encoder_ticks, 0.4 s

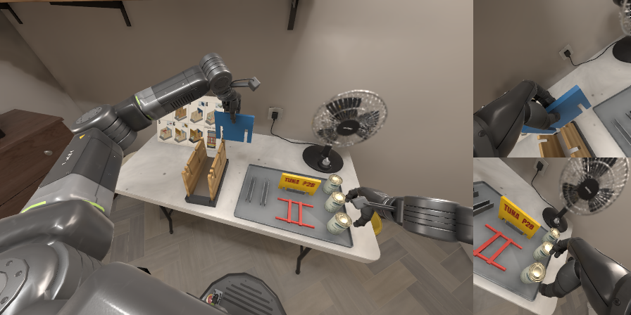R joints -56 127 32 126 40 -44 92, 435 -242 155, 0 0 -100, 100 9 0, 68, tips 15 6 124, 24 88 126, 7 89 125, -10 40 66, -21 39 60. L joints 89 43 -72 90 60 -81 49, 597 226 311, 0 -1 -100, -100 -7 0, 7, tips 16 -34 125, 22 -57 127, 3 -55 125, -10 -40 66, -21 -39 59. Torso joints 294. Base. Head 20 43. Camera 90 28 646, 65 25 -72, 34 -94 -1
1416,3497,2416,3482,2505,1545,3092,68,15,6,124,24,88,126,7,89,125,-10,40,66,-21,39,60,3059,2536,1232,3072,2726,1125,2602,7,16,-34,125,22,-57,127,3,-55,125,-10,-40,66,-21,-39,59,294,0,0,2048,2276,2542

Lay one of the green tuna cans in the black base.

1398,3518,2393,3473,2454,1559,3145,67,15,6,124,24,89,126,7,89,125,-10,41,67,-21,39,60,3044,2662,1254,3059,2782,1177,2479,0,15,-49,120,21,-50,125,4,-46,120,-10,-40,66,-21,-39,59,294,0,0,2048,2275,2542
